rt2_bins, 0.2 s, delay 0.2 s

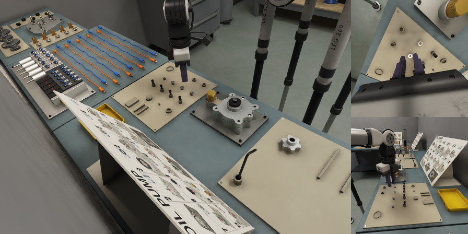R 607 -61 59, 0 0 -100, 50 87 0, 21. Base. Camera 923 521 527, -28 -65 -71, -85 51 -13

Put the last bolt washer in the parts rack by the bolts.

0 116 156 136 128 128 128 207 128 128 128
